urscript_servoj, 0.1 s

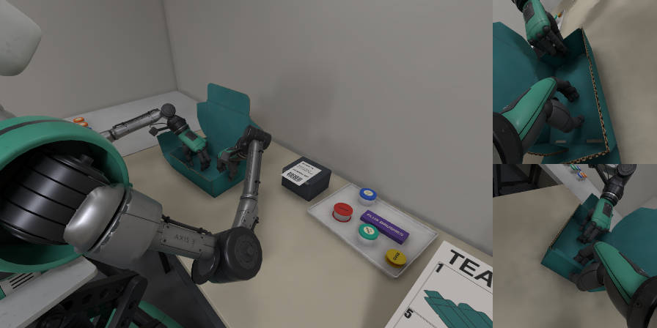R joints 40 33 -25 93 74 -83 -50, 516 -146 48, 1 5 -100, 23 97 5, 3, tips 14 39 123, 21 57 124, 4 57 124, -11 45 59, -22 41 51. L joints 53 15 -38 72 67 -80 -56, 553 24 17, 2 0 -100, -6 100 0, 38, tips 14 -23 124, 24 -77 125, 6 -75 125, -10 -40 64, -21 -39 58. Torso joints 221. Base. Camera -36 -558 576, 70 43 -57, 51 -86 -2
servoj([0.6993, 0.5764, -0.4389, 1.6162, 1.2869, -1.4420, -0.8754]) # right
rq_move(246) # right
set_thumb([0.014, 0.039, 0.123]) # right
set_index([0.021, 0.057, 0.124]) # right
set_middle([0.004, 0.057, 0.124]) # right
set_ring([-0.011, 0.045, 0.059]) # right
set_little([-0.022, 0.041, 0.051]) # right
servoj([0.9244, 0.2618, -0.6701, 1.2612, 1.1608, -1.3931, -0.9839]) # left
rq_move(154) # left
set_thumb([0.014, -0.023, 0.124]) # left
set_index([0.024, -0.077, 0.125]) # left
set_middle([0.006, -0.075, 0.125]) # left
set_ring([-0.010, -0.040, 0.064]) # left
set_little([-0.021, -0.039, 0.058]) # left
set_torso([0.221])
set_base([0.000, 0.000, 0.0000])

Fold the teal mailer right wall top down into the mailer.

servoj([0.6952, 0.5721, -0.4309, 1.6090, 1.2944, -1.4317, -0.8783]) # right
rq_move(255) # right
set_thumb([0.015, 0.042, 0.123]) # right
set_index([0.023, 0.061, 0.125]) # right
set_middle([0.006, 0.058, 0.124]) # right
set_ring([-0.010, 0.040, 0.066]) # right
set_little([-0.022, 0.039, 0.060]) # right
servoj([0.9104, 0.2597, -0.6727, 1.2304, 1.1617, -1.3800, -1.0080]) # left
rq_move(147) # left
set_thumb([0.016, -0.019, 0.125]) # left
set_index([0.024, -0.074, 0.125]) # left
set_middle([0.006, -0.075, 0.126]) # left
set_ring([-0.010, -0.040, 0.065]) # left
set_little([-0.021, -0.040, 0.057]) # left
set_torso([0.220])
set_base([0.000, 0.000, -0.0001])
